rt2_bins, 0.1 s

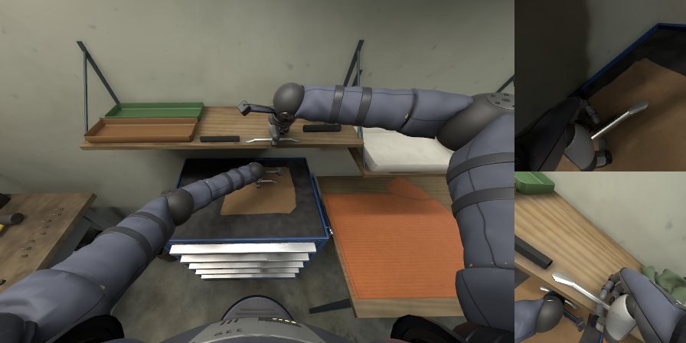R 592 -54 1276, 0 0 -100, 100 0 0, 1, tips 18 34 106, 19 56 108, 6 45 64, -10 42 58, -22 41 52. L 665 -5 963, 0 0 -100, -100 -1 0, 15, tips 17 -26 107, 17 -68 108, 7 -43 74, -10 -40 66, -21 -39 59. Base. Head 0 49. Camera 128 0 1649, 66 0 -75, 0 -100 0

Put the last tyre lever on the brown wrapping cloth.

0 128 128 128 128 128 128 255 128 128 128 128 128 128 128 128 128 128 128 128 128 128 128 128 131 135 128 126 126 215 128 128 128 128 128 128 128 128 128 128 128 128 128 128 128 128 128 128 128 128
